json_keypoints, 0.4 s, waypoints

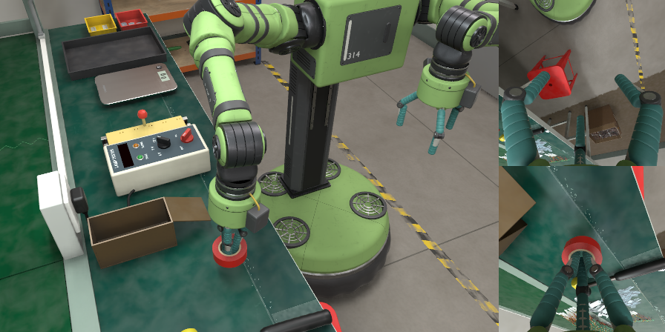R 498 -520 820, 1 -11 -99, 11 99 -11, 11. L 442 -66 893, 0 0 -100, 0 100 0, 102. Camera 963 -670 1453, -69 28 -67, 39 92 -1
{"right": {"points": [496.8, -507.1, 938.8, 496.3, -535.9, 821.3, 499.9, -505.0, 817.8]}, "left": {"points": [442.4, -65.5, 1013.2, 442.4, -4.5, 893.2, 442.4, -126.5, 893.2]}}

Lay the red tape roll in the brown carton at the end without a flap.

{"right": {"points": [447.3, -584.5, 980.0, 438.4, -612.7, 862.6, 450.7, -583.1, 859.0]}, "left": {"points": [442.3, -65.6, 1013.1, 442.3, -4.7, 893.0, 442.4, -126.7, 893.1]}}
